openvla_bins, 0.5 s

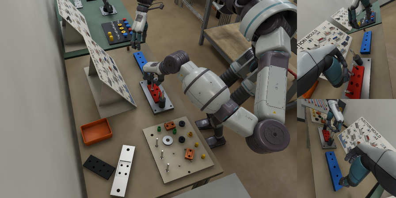R -48 -333 1263, -1 65 76, -43 69 -59, 71, tips 21 12 153, 34 103 155, 9 104 155. L 17 -86 1109, -6 61 79, 84 46 -29, 0, tips 24 -46 133, 27 -69 135, 9 -56 78. Base. Camera 885, 0 -65 -76

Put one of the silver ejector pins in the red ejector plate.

128 128 128 128 128 128 153 128 128 128 128 128 128 128 128 128 130 128 129 128 127 128 0 128 128 128 128 128 128 128 128 128 128 128 128
